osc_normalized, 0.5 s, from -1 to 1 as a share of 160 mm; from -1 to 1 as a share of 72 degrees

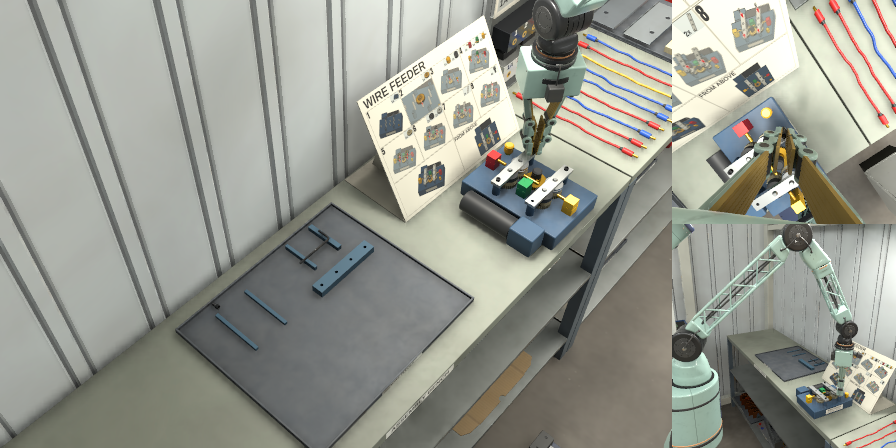R 699 -278 888, 0 0 -100, -68 -73 0, 8. Base. Camera 122 929 2099, 46 -46 -76, -73 -69 -3

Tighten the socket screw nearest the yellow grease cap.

[0.001, 0.001, 0.003, 0.001, 0.001, -0.600, 1.00, 0.000, 0.000, 0.000]
